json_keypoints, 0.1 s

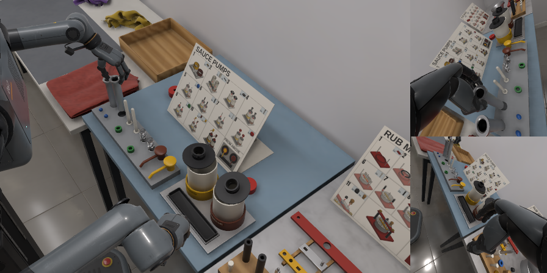R 366 -344 1113, 0 0 -100, 63 78 0, 63, tips 17 7 123, 27 87 125, 6 87 124, -13 40 67. L 372 375 1062, 0 0 -100, -84 54 0, 33, tips 16 -21 123, 26 -71 124, 6 -71 124, -13 -42 56. Base. Camera 295 -784 1967, 23 63 -74, 94 -35 0
{"right": {"points": [365.8, -343.5, 1232.9, 339.3, -376.0, 1113.0, 391.7, -311.2, 1112.8], "thumb": [17.0, 6.9, 123.3], "index": [27.2, 86.5, 124.7], "middle": [5.6, 86.9, 124.3], "ring": [-13.1, 40.2, 66.8]}, "left": {"points": [372.1, 375.5, 1181.9, 349.8, 389.7, 1061.8, 394.9, 361.0, 1061.9], "thumb": [16.3, -20.9, 123.3], "index": [25.7, -70.9, 124.5], "middle": [5.6, -70.6, 123.9], "ring": [-13.5, -41.9, 56.4]}, "base": [0.0, 0.0, 0.000]}

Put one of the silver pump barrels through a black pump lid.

{"right": {"points": [365.9, -343.7, 1232.9, 339.2, -376.3, 1112.9, 391.9, -311.2, 1112.8], "thumb": [17.1, 6.6, 123.3], "index": [27.2, 86.7, 124.7], "middle": [5.6, 87.1, 124.2], "ring": [-13.3, 40.2, 66.5]}, "left": {"points": [376.9, 375.3, 1184.4, 360.8, 385.6, 1064.4, 393.5, 364.8, 1064.5], "thumb": [19.0, -45.9, 116.5], "index": [24.8, -57.4, 121.3], "middle": [5.6, -59.5, 120.3], "ring": [-13.3, -41.5, 57.0]}, "base": [0.1, 0.0, 0.000]}
